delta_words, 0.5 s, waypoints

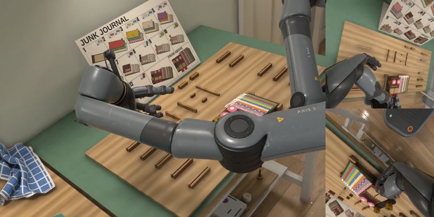R 188 733 836, -76 13 63, 11 99 -7, 0, tips 17 41 122, 24 53 124, 6 53 124, -14 43 57. L -85 595 803, 88 34 32, 43 -86 -28, 83, tips 17 3 123, 28 -96 125, 6 -97 125, -13 -40 67. Base. Camera 1581, -9 61 79, 99 14 0

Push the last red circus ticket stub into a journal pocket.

R left 2 away 2t501503499i500498500m500499499r500499500 L right 0 close 1t500500500i500501500r500500500 B500500500
